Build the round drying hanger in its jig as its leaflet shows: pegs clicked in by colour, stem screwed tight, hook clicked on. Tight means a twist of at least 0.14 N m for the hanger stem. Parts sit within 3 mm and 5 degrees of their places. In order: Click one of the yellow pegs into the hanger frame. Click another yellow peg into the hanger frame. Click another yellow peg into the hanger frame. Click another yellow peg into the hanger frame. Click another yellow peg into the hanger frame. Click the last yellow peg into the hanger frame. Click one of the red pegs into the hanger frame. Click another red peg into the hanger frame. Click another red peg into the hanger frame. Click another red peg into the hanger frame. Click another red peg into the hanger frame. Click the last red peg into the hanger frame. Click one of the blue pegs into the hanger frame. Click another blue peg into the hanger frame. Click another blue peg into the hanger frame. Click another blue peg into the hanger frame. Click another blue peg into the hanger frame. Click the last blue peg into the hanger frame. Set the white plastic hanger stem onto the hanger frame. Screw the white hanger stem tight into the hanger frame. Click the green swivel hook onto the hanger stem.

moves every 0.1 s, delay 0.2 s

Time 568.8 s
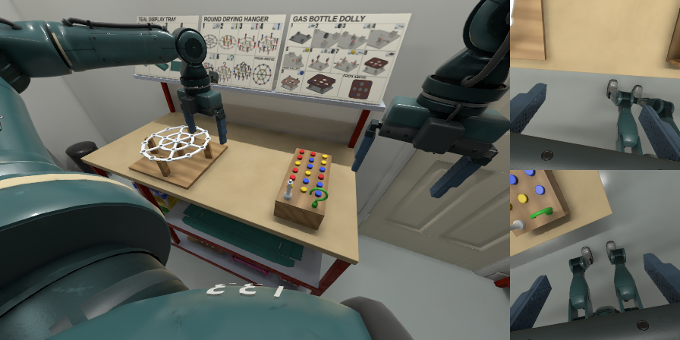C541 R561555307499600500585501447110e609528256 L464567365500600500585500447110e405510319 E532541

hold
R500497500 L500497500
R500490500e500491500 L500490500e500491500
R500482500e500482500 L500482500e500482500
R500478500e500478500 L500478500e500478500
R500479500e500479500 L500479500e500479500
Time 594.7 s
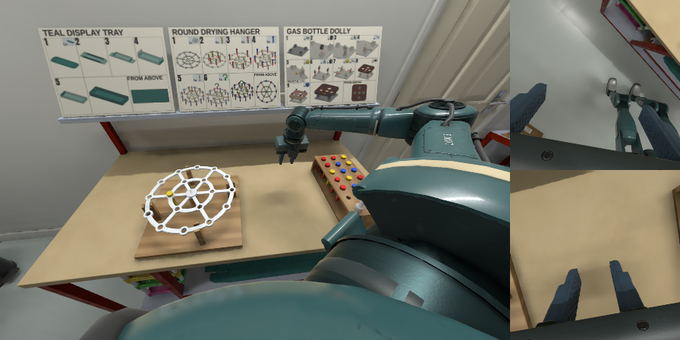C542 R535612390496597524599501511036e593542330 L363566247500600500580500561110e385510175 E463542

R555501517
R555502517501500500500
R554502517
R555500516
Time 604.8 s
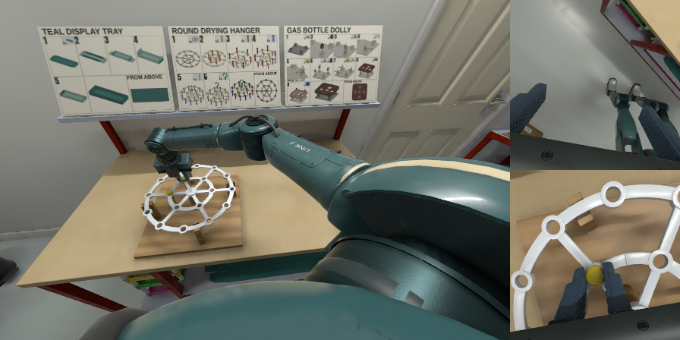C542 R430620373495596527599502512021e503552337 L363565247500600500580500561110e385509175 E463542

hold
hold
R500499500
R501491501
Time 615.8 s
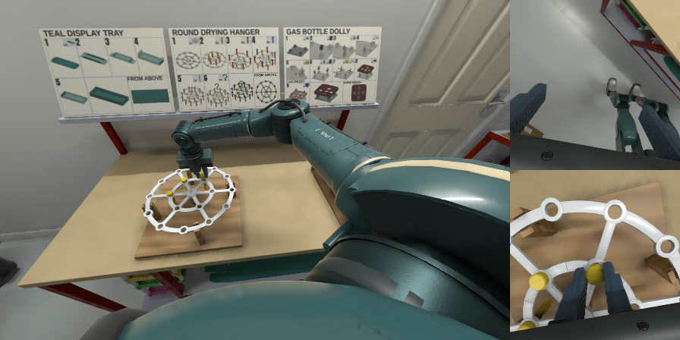C542 R449618375497598521599501511021e521546346 L363566247500600500580500561110e385510176 E463542

R500513500
hold
hold
R500506499
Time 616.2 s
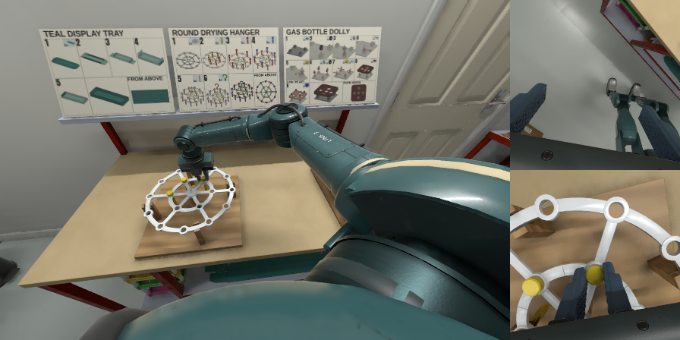C542 R448621375497598522599501511021e520548346 L363566247500600500580500561110e384510176 E463542

R500501499
R500500499
hold
hold
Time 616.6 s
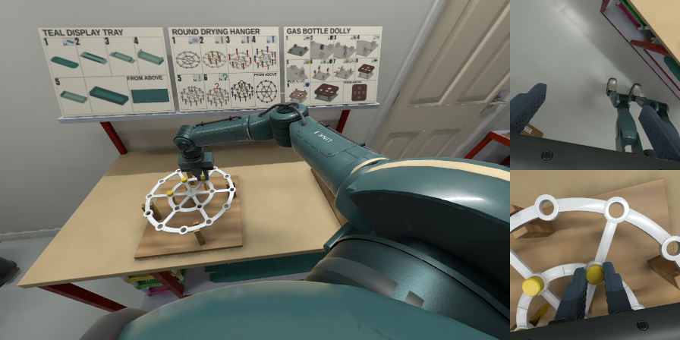C542 R449621375497598521599501511021e521548345 L363566247500600500580500561110e385510175 E463542

hold
R500499500
R500498499
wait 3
R500500501
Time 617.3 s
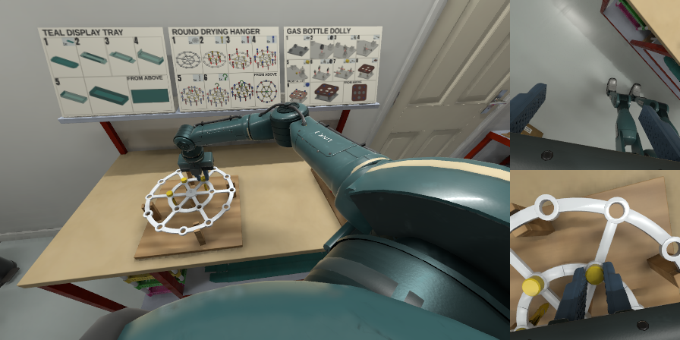C542 R449621374497598521599501511021e521548345 L363566247500600500580500561110e385510175 E463542

R500501501500500500514
R500501500500500500511
hold
hold
R500499500
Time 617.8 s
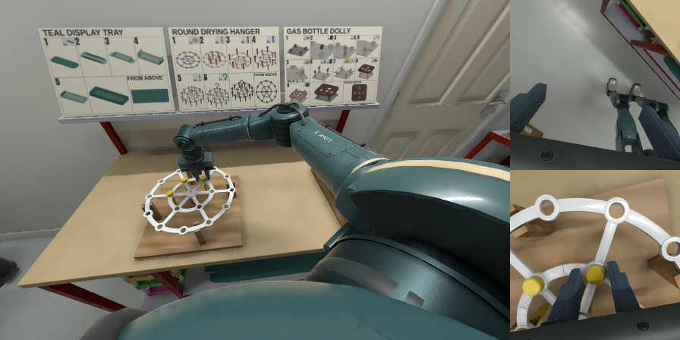C542 R449621374497598521599501511032e521548345 L363566247500600500580500561110e385510175 E463542

R500492500
R500482500500500500504
R502468500e505481502 Le500500500
R504457500e508476503
R509450499e514473503
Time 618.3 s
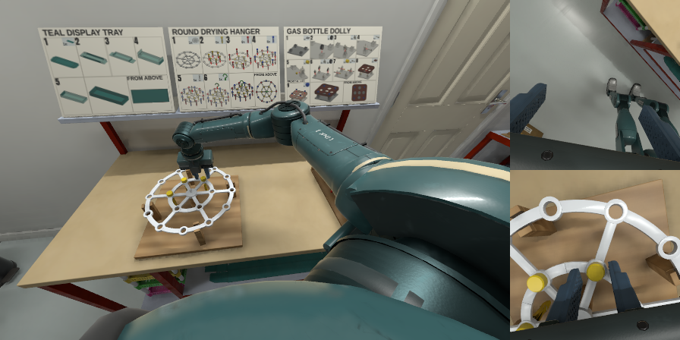C542 R449615374497598521599501511036e522544346 L363566247500600500580500561110e385510175 E463542

R514449498
R526457497
R538468495
R547483493
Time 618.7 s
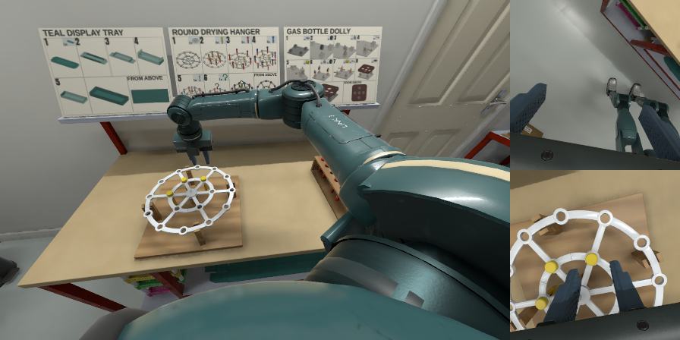C542 R452597374496598521599501511036e527535347 L363566247500600500580500561110e385510175 E463542

R550494492
R552500491
R553501491e551501493
R552500491e551501489
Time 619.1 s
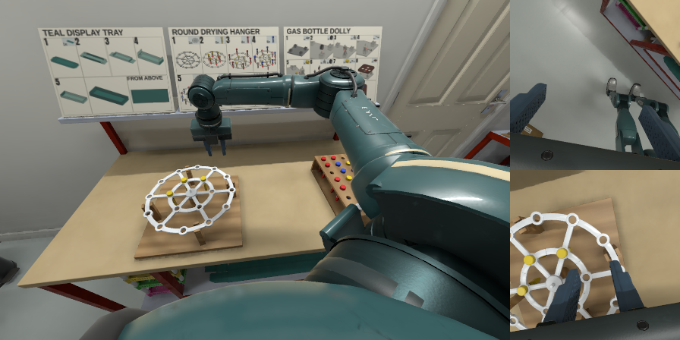C542 R471588371496598521599501511036e547532348 L363566247500600500580500561110e385510175 E463542

R552501491e551502485
R554502492
R557502492
R557502491
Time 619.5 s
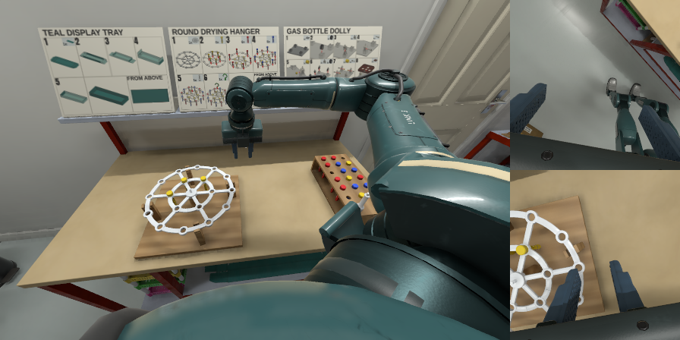C542 R493587367496598521599502511036e569532343 L363566247500600500580500561110e385510175 E463542

R556502489
R555501488
R554500488
R552499489
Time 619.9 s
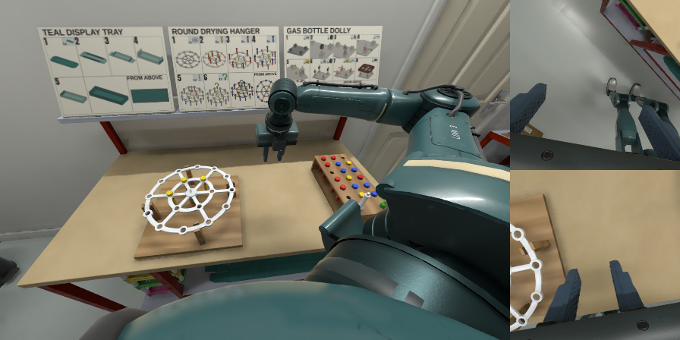C542 R520588362496598521599501511036e596539327 L363566247500600500580500561110e385510175 E463542

R552500490
R554500491
R556500491
R556499491e518517451
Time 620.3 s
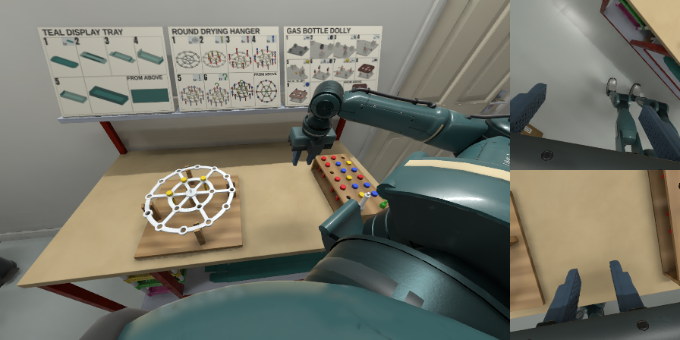C542 R543588357496598521599501512036e611545307 L363566247500600500580500561110e385510175 E463542

R554499491e514517452
R553500492e509513456
R554501492e506510458
R555502490e503509460
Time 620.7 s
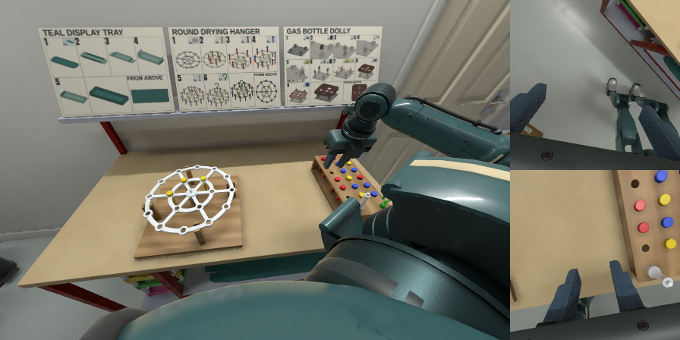C542 R564588354496598521599501512036e617551290 L363566247500600500580500561110e385510175 E463542

R555503490e501508463
R551510493e500505469
R545519498e499505477
R530535504e498507489
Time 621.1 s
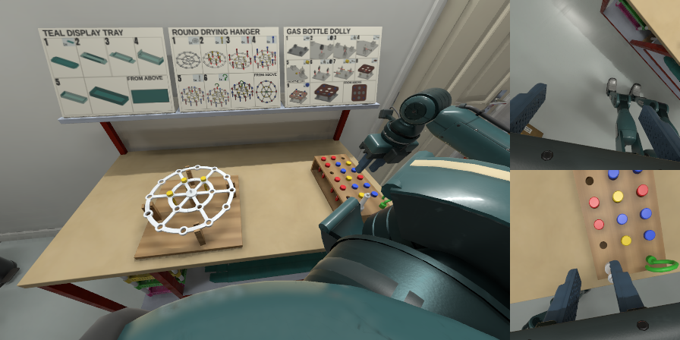C542 R587589350496598521599501511036e618555272 L363566247500600500580500561110e385510175 E463542

R515547510e498508499
R504549512e498509506
R499543511e499506508
R497531508e499505508
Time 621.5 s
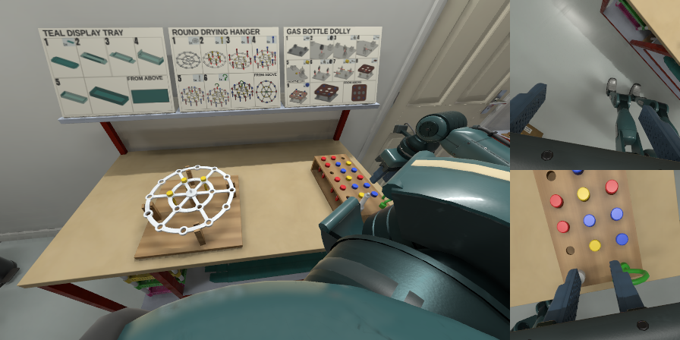C542 R601602351496598521599501511036e618558267 L363566247500600500580500561110e385510175 E463542

R498521506e499504507
R498510503
R499503501
hold
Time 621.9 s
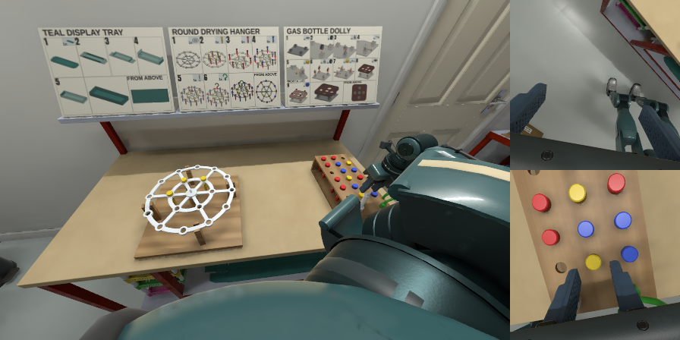C542 R600617355497598521599501511036e617561270 L363566247500600500580500561110e385510175 E463542

hold
R499511503
R497521506
R498520505
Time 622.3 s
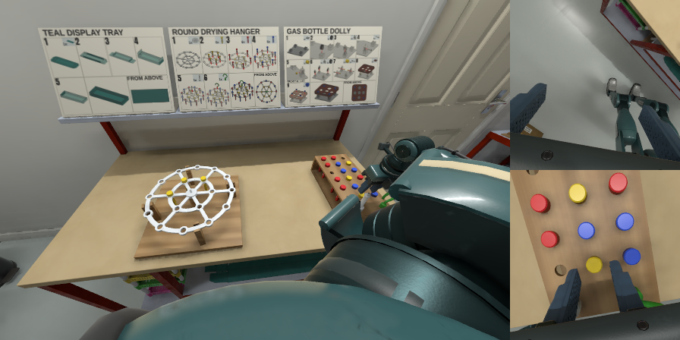C542 R600618355497598521599501511036e617561270 L363566247500600500580500561110e385510175 E463542

R500511503
R500505500
hold
R500500500
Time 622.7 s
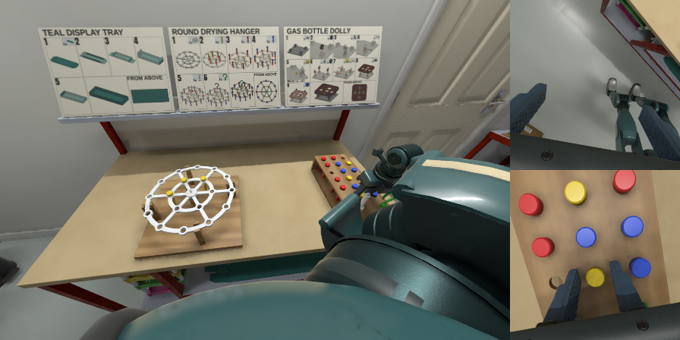C542 R600625357497598521599501511036e617561272 L363566247500600500580500561110e385510175 E463542

R501500500500500500465
hold
R500500500
hold
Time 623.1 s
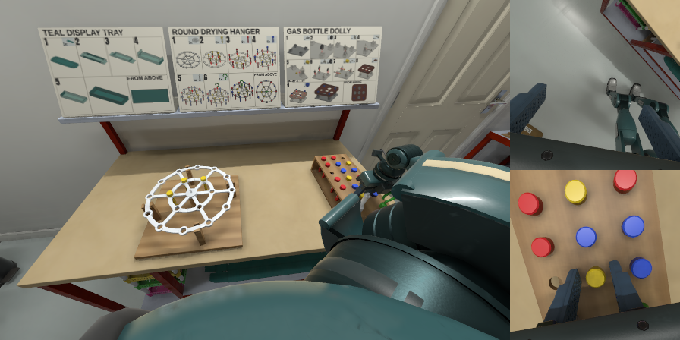C542 R600625357497598521599501511026e617561272 L363566247500600500580500561110e385510175 E463542

hold
hold
R500498500e499503500
R500489499e500500498
R499479499e501496498
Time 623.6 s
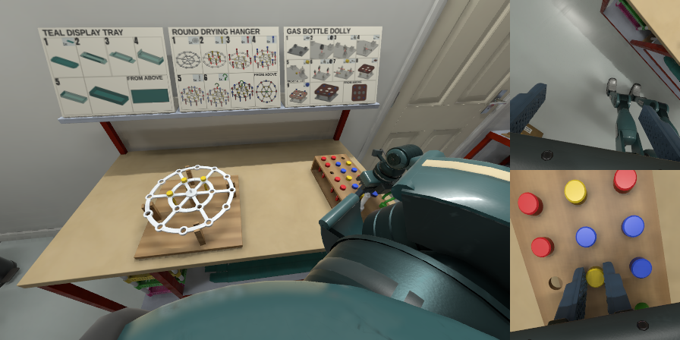C542 R600625357497598521599501511021e617561272 L363566247500600500580500561110e385510175 E463542

R499469499e501496498
R500463499
R500462499
R496462500
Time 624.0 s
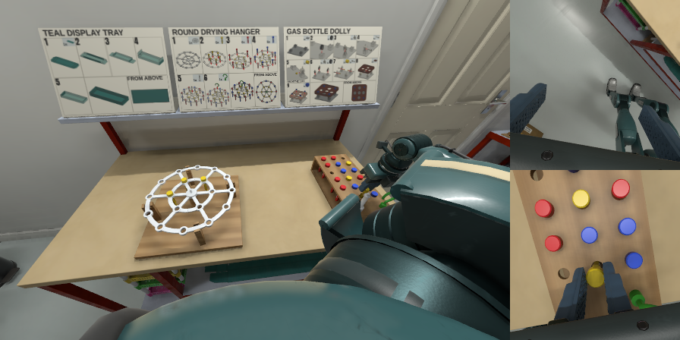C542 R599615356497598521599501511021e617561271 L363566247500600500580500561110e385510175 E463542

R481465502e501494512
R465471504e500496519
R452482503e499496524
R446493500e498495526
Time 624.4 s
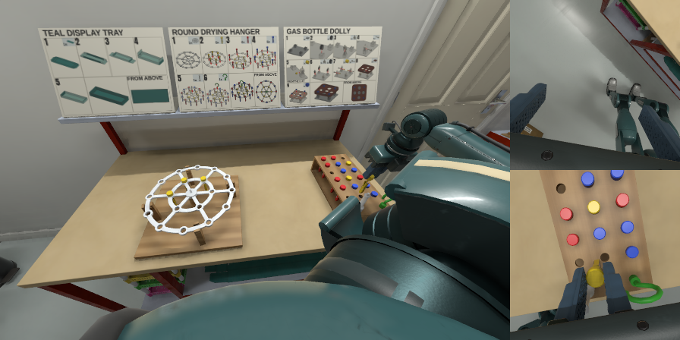C542 R592598357497598521599501511021e618557276 L363566247500600500580500561110e385510175 E463542

R443499499e497494529
R443501500e495491534
R444501502e492490539
R446500503
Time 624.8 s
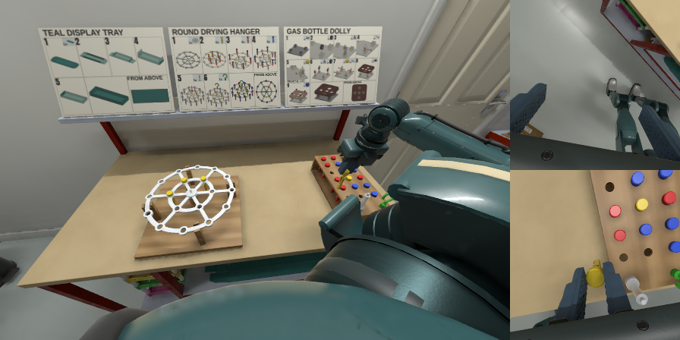C542 R571596357497598521599500511021e617555284 L363566247500600500580500561110e385510175 E463542

R446499502
R444500500
R444499501
R445499501
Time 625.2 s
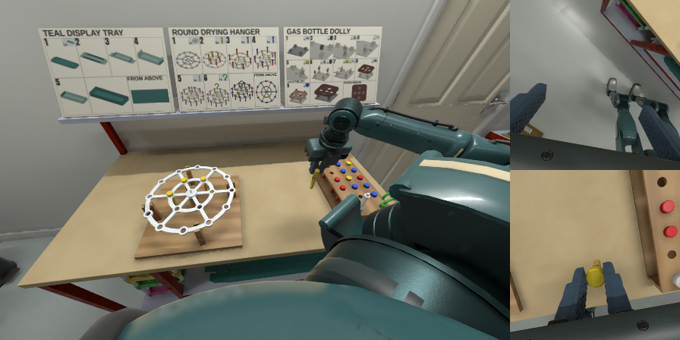C542 R547596358497598521599500511021e612549303 L363566247500600500580500561110e385510175 E463542

R445500500
R443500498
R443500499
R444500500e451481535
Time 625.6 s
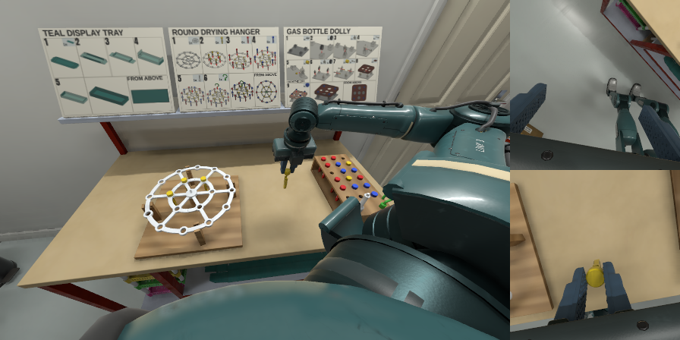C542 R523596358497598521599500511021e599540324 L363566247500600500580500561110e385510175 E463542

R446499502
R446497503
R446498501
R445499501
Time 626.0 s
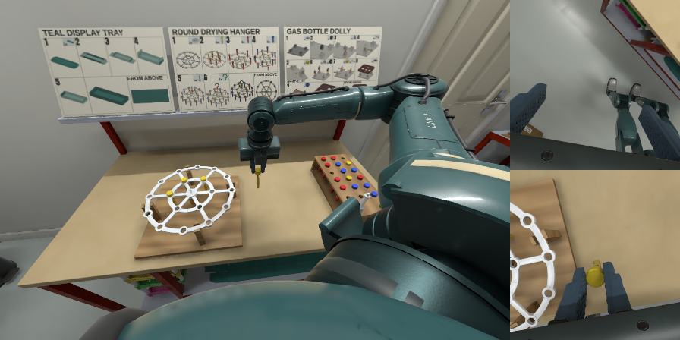C542 R496596359497598521599500511021e572531342 L363566247500600500580500561110e385510175 E463542

R444499500e444491511
R445499500
R452502501
R461507501
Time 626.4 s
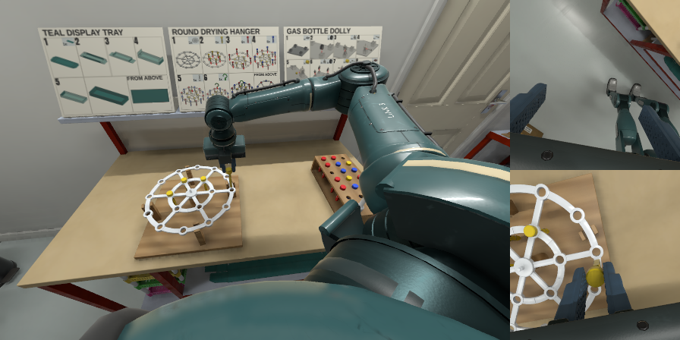C542 R476595359497598521599500511021e554529347 L363566247500600500580500561110e385509175 E463542

R474511501
R486512501
R494508501
hold
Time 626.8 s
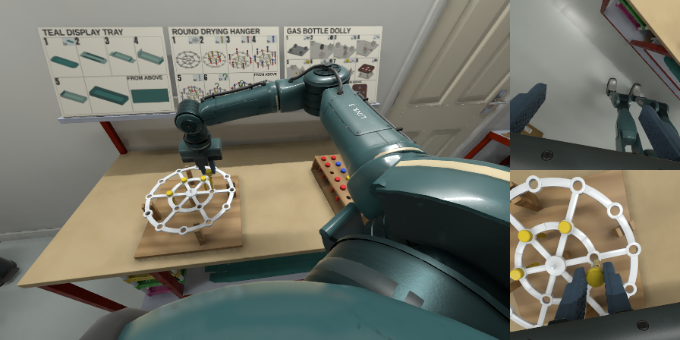C542 R461598359497598521599501511021e537530348 L363566247500600500580500561110e385510175 E463542

hold
hold
R501506501
R501514501
R500522501
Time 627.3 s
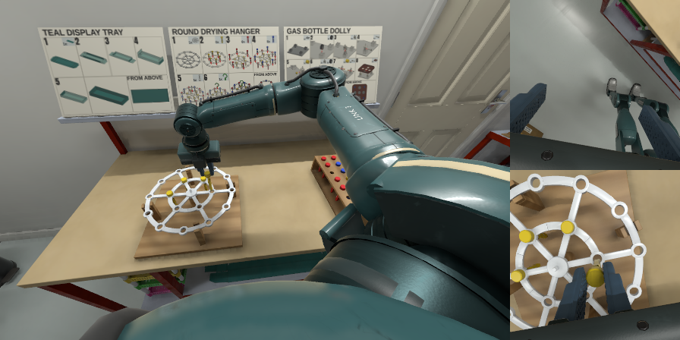C542 R460600359497598521599501511021e535531348 L363566247500600500580500561110e385510175 E463542

R499526500
R500527501e494509500
R501526501
R501524501
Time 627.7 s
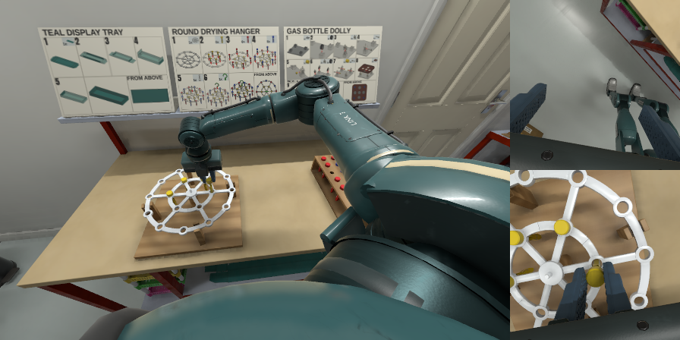C542 R460610360497598521599501511021e534535348 L363566247500600500580500561110e385509175 E463542

R501525500
R501524500
R501521501
R501517501
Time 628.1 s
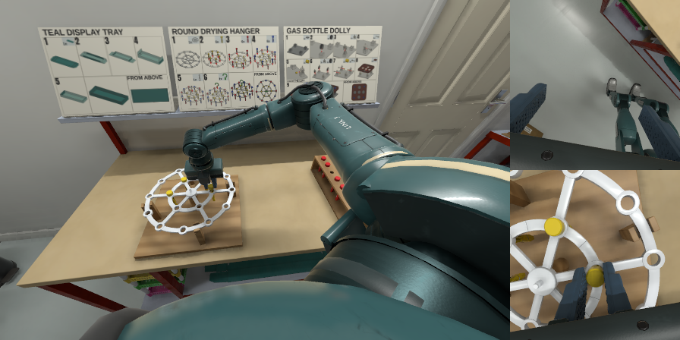C542 R460618360496598521599501511021e532539348 L363566247500600500580500561110e385509176 E463542

R502513501
R502510501
hold
R501505501
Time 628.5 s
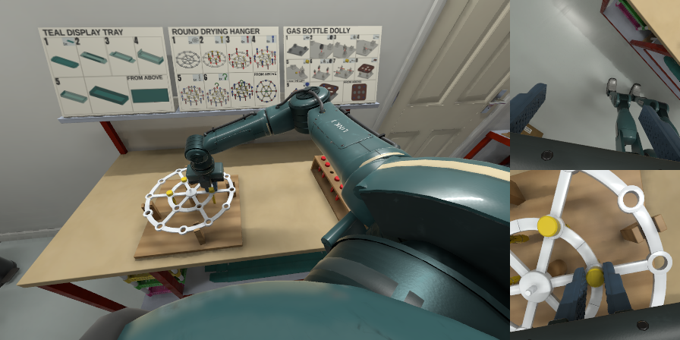C542 R460621360496598521599501511021e531540349 L363565247500600500580500561110e385509176 E463542

R501500501
R501499501
hold
R501498500
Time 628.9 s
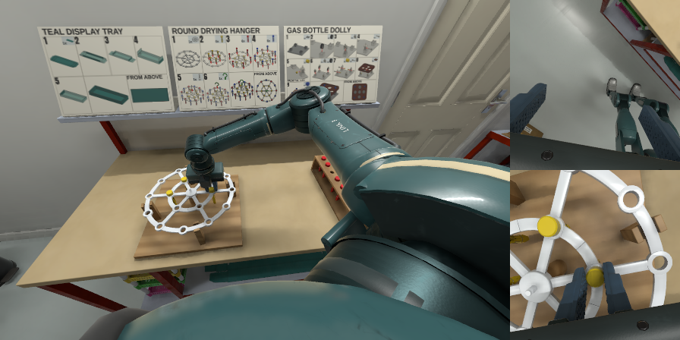C542 R460620360496598521599501511021e532540348 L363566247500600500580500561110e385509175 E463542

hold
R501499500
R501500500
R501501500500500499514
R501501500500500499511
hold
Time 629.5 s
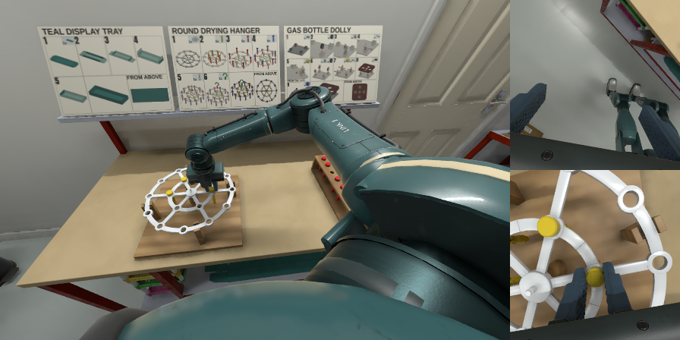C542 R460620360496598521599501511021e532540348 L363565247500600500580500561110e385509175 E463542

hold
R499499499
R500491500
R504482501500500500504
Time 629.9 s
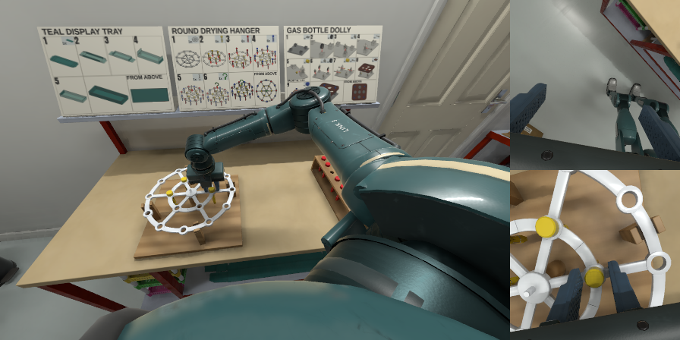C542 R460621360497598521599501511032e532540348 L363565247500600500580500561110e385509175 E463542

R519478502e523486502
R535480504e537487502
R548489507e548492500
R554497509e554497496
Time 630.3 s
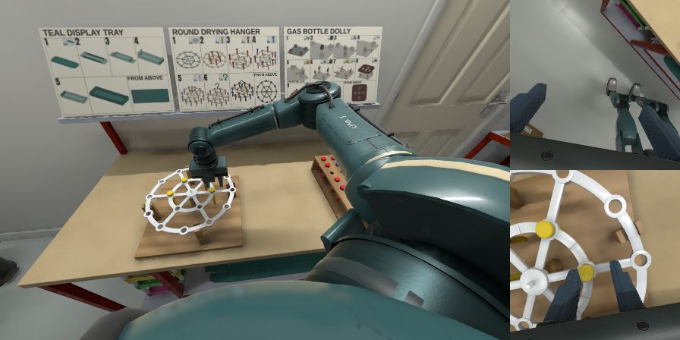C542 R466615361497598521599501512036e536539348 L363567247500600500580500561110e385510175 E463542

R554500509e555499492
R555500508e555500488
R555500507e553501484
R556501506e553504480
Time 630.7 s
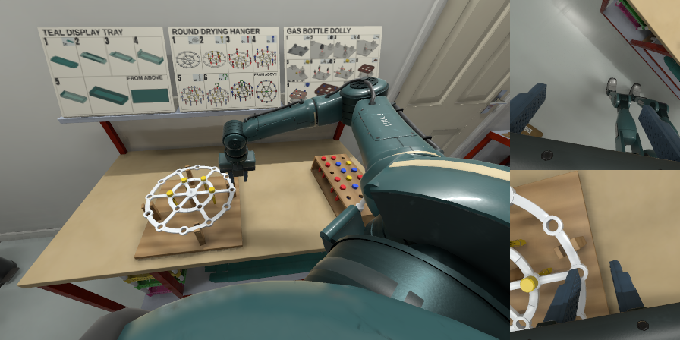C542 R488612364496598521599501512036e558536347 L363566247500600500580500561110e385510175 E463542

R554501505
R552501505
R552501506
R551499508
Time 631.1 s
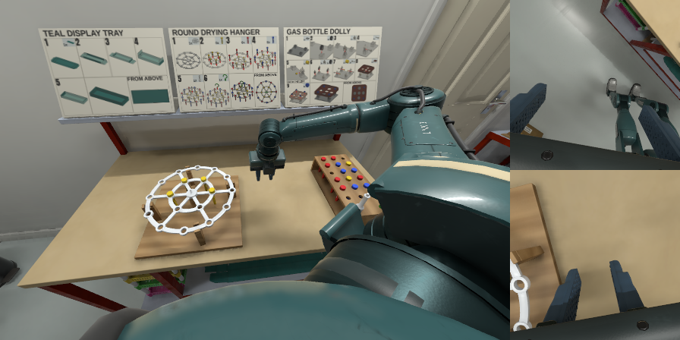C542 R514613367497598521599501512036e585539335 L363567247500600500580500561110e385510175 E463542

R552499509
R553500509
R554501507
R555502506e526512463
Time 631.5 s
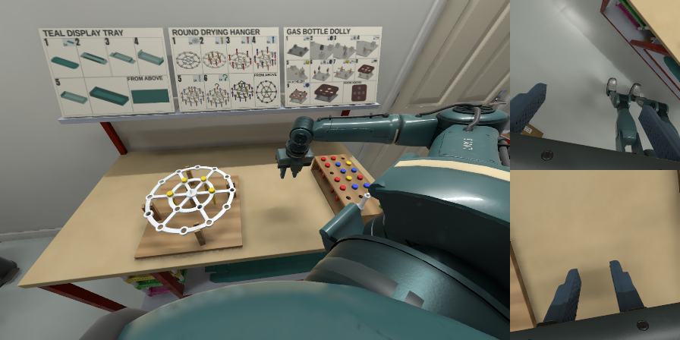C542 R537612370497598521599501512036e601542321 L363567247500600500580500561110e385510175 E463542

R555502507e522513465
R554501507
R554499506500500500500
R554499506
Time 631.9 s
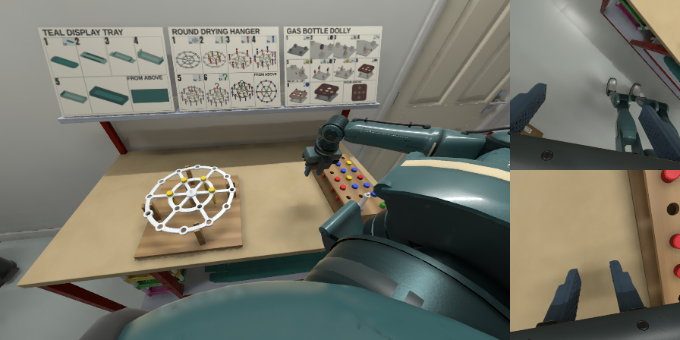C542 R557612372497598521599501512036e609546309 L363566247500600500580500561110e385510175 E463542

R554500507e508507478
R553502508e505508484
R549505509
R542509509
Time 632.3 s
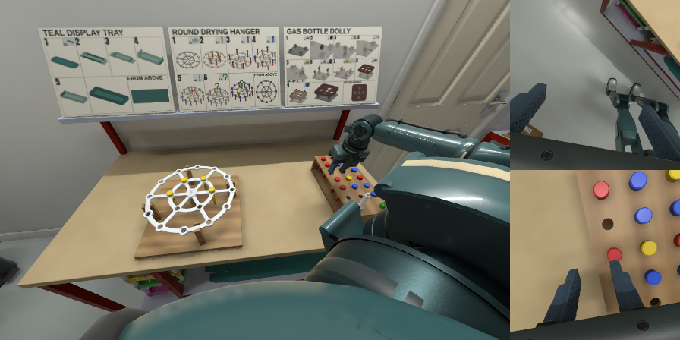C542 R584613376496598521599501512036e615550296 L363566247500600500580500561110e385510175 E463542

R528512506
R514513504
R505508502
hold
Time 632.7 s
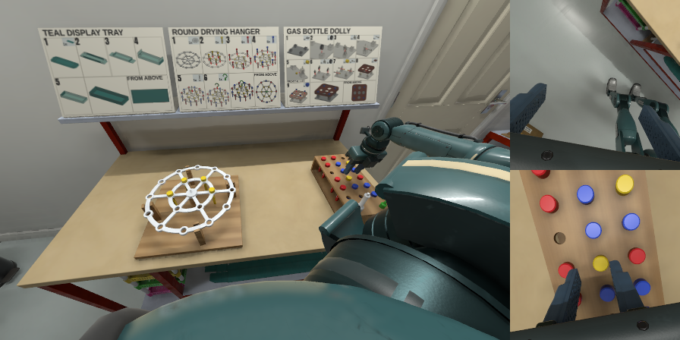C542 R596617378496598521599501512036e615550295 L363566247500600500580500561110e385510175 E463542

hold
hold
R500511501
R500520502
R500518502
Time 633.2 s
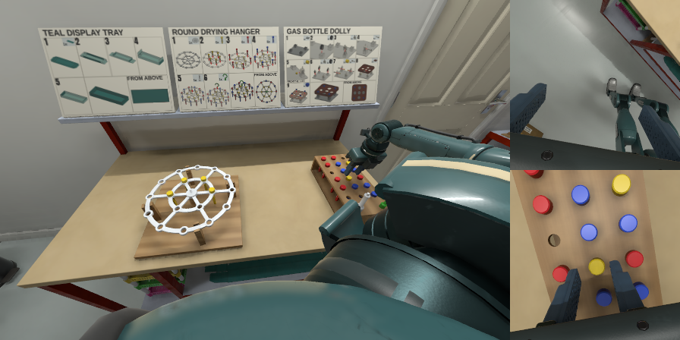C542 R597620378497598521599501512036e615550296 L363566247500600500580500561110e385510175 E463542

R501511501
hold
R500501500
hold
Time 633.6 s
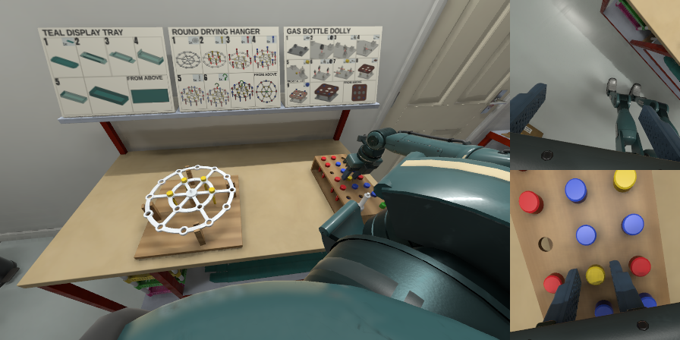C542 R597625379497598521599501512036e615549297 L363566247500600500580500561110e385510175 E463542

R499500500500500500465
hold
R500500500
hold
hold
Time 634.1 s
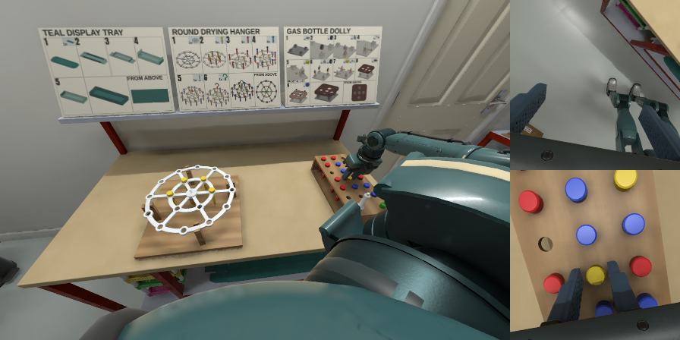C542 R597625379497598521599501512026e615549298 L363566247500600500580500561110e385510175 E463542

hold
R500495501
R500485501e501503496
R500474500e502504493
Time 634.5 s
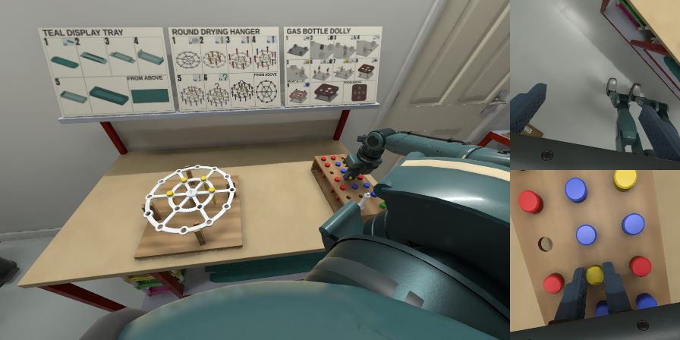C542 R597625379497598521599501512021e614549298 L363566247500600500580500561110e385510175 E463542

R500464500
R500458500
R500458499
R491462497
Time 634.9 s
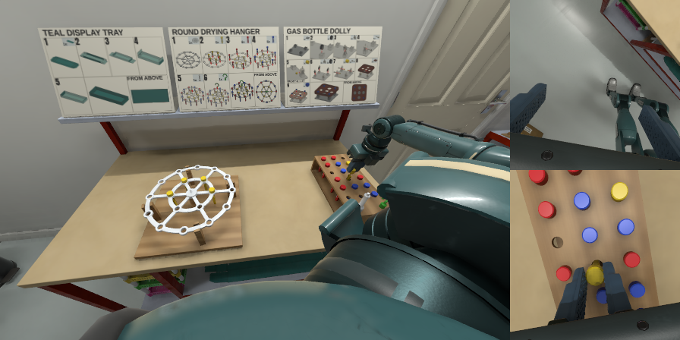C542 R597612379497598521599501512021e615550295 L363566247500600500580500561110e385510175 E463542

R475469492e500500500
R460478489e499501503
R451488488e497498509
R446495487e496498512
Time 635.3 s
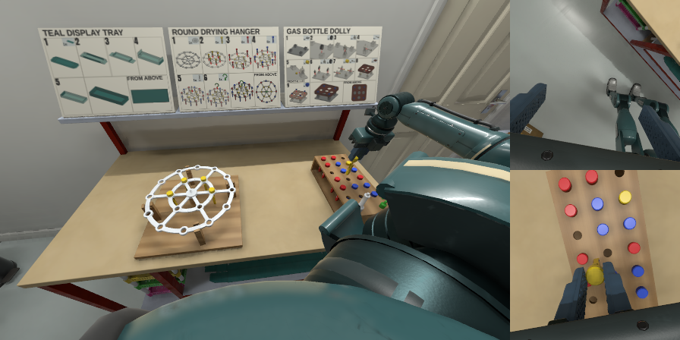C542 R588596376497598521599501512021e615549295 L363566247500600500580500561110e385510175 E463542

R446499486
R447500486
R447501486
R446501487
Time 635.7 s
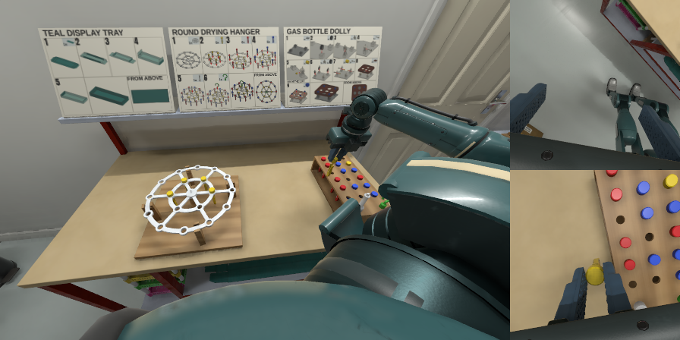C542 R567595371497598521599500511021e614548299 L363566247500600500580500561110e385510175 E463542

R445501487
R445500486
R446500486
R446500485
